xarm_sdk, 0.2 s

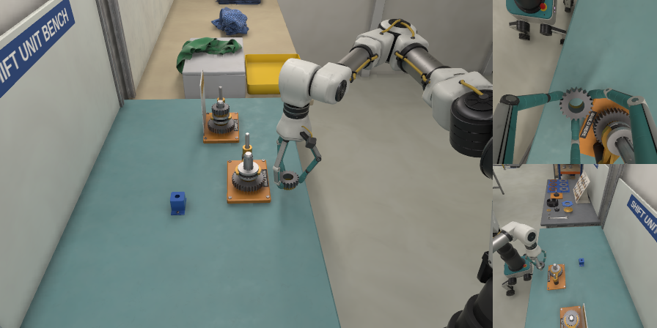R 340 -434 67, 0 -1 -100, 92 -38 0, 51, tips 0 -29 198, 28 17 199, -28 17 199. Base. Camera 646 290 723, -20 -76 -62, -97 25 0
arm.set_servo_cartesian([340.2, -433.7, 67.2, 179.8, 0.3, 67.4])
arm.set_gripper_position(246)
arm.move_thumb(0.0, -29.0, 197.7)
arm.move_index(28.1, 17.5, 199.2)
arm.move_middle(-28.1, 17.3, 199.1)
base.move(0.0, 0.0, 0.0)

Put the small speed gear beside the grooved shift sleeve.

arm.set_servo_cartesian([349.7, -440.5, 124.0, 179.8, 0.3, 69.9])
arm.set_gripper_position(174)
arm.move_thumb(0.0, 6.5, 185.4)
arm.move_index(-20.5, -12.1, 175.7)
arm.move_middle(21.7, -11.9, 175.1)
base.move(0.1, 0.1, 0.0)
